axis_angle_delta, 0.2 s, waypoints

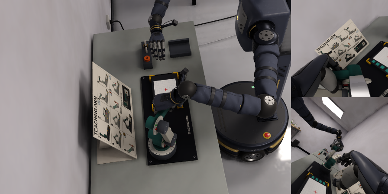R 521 92 202, 0 76 -65, 0 65 76, 52, tips 15 13 124, 21 80 126, 4 80 125, -12 81 122, -28 82 109. L 543 438 265, 1 -9 -100, -98 21 -3, 12, tips 10 -17 123, 20 -41 121, 4 -46 121, -13 -48 122, -28 -59 109. Base. Camera 522 1336 1625, 6 -58 -81, -99 7 -12

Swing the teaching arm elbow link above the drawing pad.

right position: 0.2 -0.1 -0.1; rotation: 0.59 0.81 -0.04 0.2; gripper: 5.2; thumb: 0.1 0.0 0.0; index: 0.1 0.1 -0.1; middle: 0.0 0.0 0.0; ring: 0.0 0.0 0.0; little: 0.0 0.0 0.0
left position: 1.6 -0.8 0.2; rotation: 0.00 -0.08 1.00 9.0; gripper: 0.0; thumb: 0.7 -3.6 -1.0; index: -0.2 1.3 -0.7; middle: 0.1 0.4 0.0; ring: 0.0 0.2 0.0; little: 0.1 0.2 -0.1
base: 0.0 0.0 0.0
